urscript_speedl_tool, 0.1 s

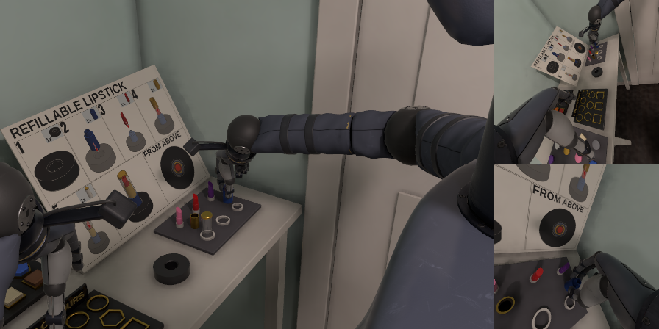R -41 619 997, -1 100 5, -24 -5 97, 16, tips 15 33 123, 24 63 125, 6 65 125, -10 40 64, -21 39 58. L -210 431 461, 0 100 0, 14 0 -99, 96, tips 15 12 123, 21 -106 124, 4 -106 125, -13 -107 122, -28 -104 102. Base. Camera 662, 0 49 87, 100 0 0

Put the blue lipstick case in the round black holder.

speedl(in_tool([0.029, -0.024, -0.117, 0.00, 0.00, 0.00]), a=5) # right
rq_move(253) # right
set_thumb([0.000, 0.000, 0.000]) # right
set_index([-0.001, -0.013, -0.003]) # right
set_middle([0.002, -0.013, -0.007]) # right
set_ring([0.000, 0.000, -0.011]) # right
set_little([0.000, 0.000, 0.000]) # right
speedl(in_tool([0.000, 0.000, 0.000, 0.00, 0.00, 0.00]), a=5) # left
rq_move(0) # left
set_thumb([0.000, 0.000, 0.000]) # left
set_index([0.000, 0.000, 0.000]) # left
set_middle([0.000, 0.000, 0.000]) # left
set_ring([0.000, 0.000, 0.000]) # left
set_little([0.000, 0.000, 0.000]) # left
set_base([0.000, 0.000, 0.00])
